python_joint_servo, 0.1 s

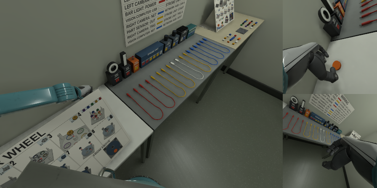R joints 39 57 5 99 71 -98 -11, 468 -438 343, 0 0 -100, 92 39 0, 34, tips 15 22 125, 24 72 125, 6 71 125. L joints 45 64 -73 101 25 -47 70, 472 365 40, 0 0 -100, -99 -16 0, 27, tips 16 -18 106, 16 -76 107, 6 -44 74. Torso joints 372. Base. Head 10 52. Camera 121 13 621, 60 11 -79, 18 -98 0
right.servo_j([0.689, 0.988, 0.090, 1.735, 1.241, -1.710, -0.196])
right.gripper.move(0.034)
right.move_thumb(0.015, 0.022, 0.125)
right.move_index(0.024, 0.072, 0.125)
right.move_middle(0.006, 0.071, 0.125)
left.servo_j([0.785, 1.120, -1.279, 1.760, 0.432, -0.821, 1.229])
left.gripper.move(0.027)
left.move_thumb(0.016, -0.018, 0.106)
left.move_index(0.016, -0.076, 0.107)
left.move_middle(0.006, -0.044, 0.074)
torso.move(0.372)
base.move(0.000, 0.000, 0.000)
head.move(0.181, 0.909)

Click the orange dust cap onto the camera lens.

right.servo_j([0.694, 0.989, 0.089, 1.735, 1.243, -1.712, -0.195])
right.move_thumb(0.015, 0.022, 0.124)
left.servo_j([0.822, 1.121, -1.331, 1.755, 0.426, -0.809, 1.255])
left.gripper.move(0.029)
left.move_thumb(0.016, -0.016, 0.106)
left.move_index(0.016, -0.077, 0.107)
left.move_middle(0.006, -0.044, 0.075)
torso.move(0.371)
